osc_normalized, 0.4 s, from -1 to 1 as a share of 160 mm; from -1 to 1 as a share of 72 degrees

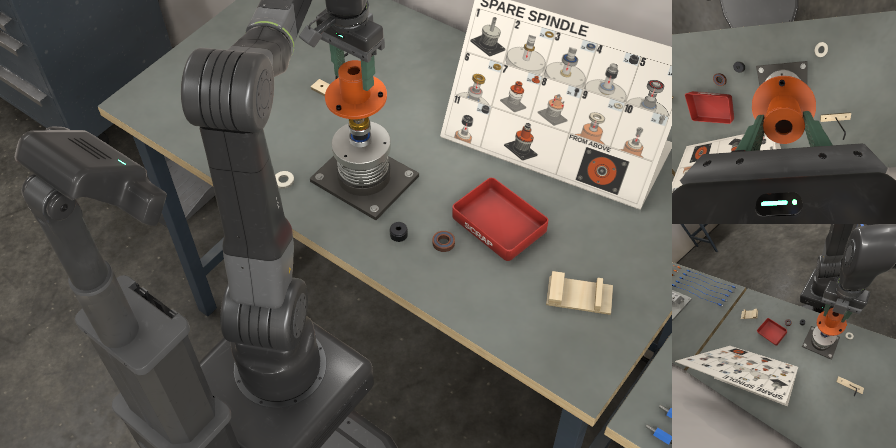R 463 129 279, 0 0 -100, 0 100 0, 54. Base. Camera -405 -671 1349, 43 45 -78, 64 -77 -9

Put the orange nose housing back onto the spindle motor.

[0.000, -0.009, -0.088, 0.000, 0.000, 0.000, 0.21, 0.000, 0.000, 0.000]
